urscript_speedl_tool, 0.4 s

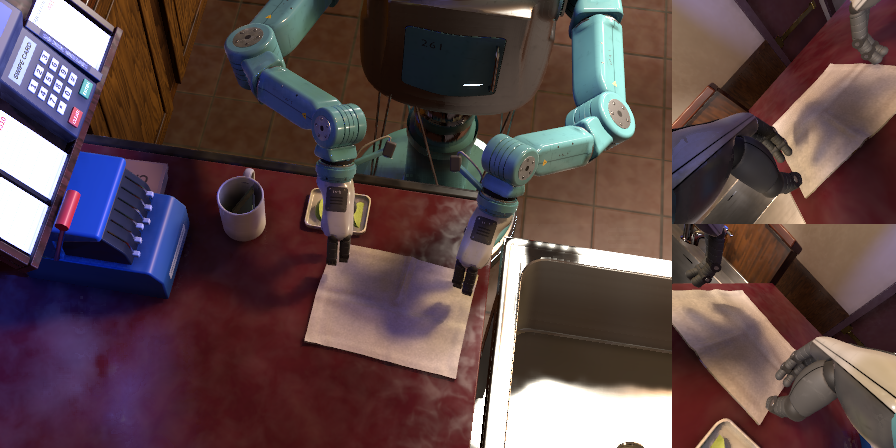R 7 1561 872, 0 100 -4, -11 -4 -99, 26, tips 15 26 124, 21 67 125, 4 67 125. L 218 1560 819, -2 100 -4, 35 4 94, 26, tips 15 -26 124, 21 -67 125, 4 -68 125. Camera 1612, 0 86 51, 100 0 0

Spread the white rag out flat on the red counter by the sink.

speedl(in_tool([-0.001, -0.015, 0.003, 0.05, -0.01, 0.02]), a=5) # right
rq_move(186) # right
set_thumb([0.000, 0.000, 0.000]) # right
set_index([0.000, 0.000, 0.000]) # right
set_middle([0.000, 0.000, 0.000]) # right
speedl(in_tool([0.003, 0.013, 0.005, -0.05, -0.01, 0.01]), a=5) # left
rq_move(185) # left
set_thumb([0.000, 0.000, 0.000]) # left
set_index([0.000, 0.000, 0.000]) # left
set_middle([0.000, 0.000, 0.000]) # left
